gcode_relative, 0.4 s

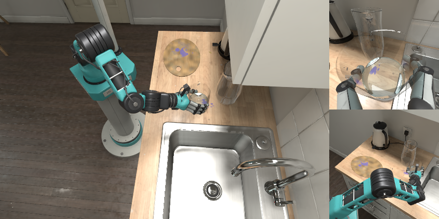R 590 230 139, 37 83 -41, 93 -37 8, 81, tips 0 -50 122, 19 45 123, 0 46 123, -19 47 123. Camera 883 -161 888, -41 29 -87, 64 77 -5

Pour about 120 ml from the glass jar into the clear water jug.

G91 G1 X64.7 Y40.6 Z43.1 A-4.5 B-11.2 C-8.8 S66.4
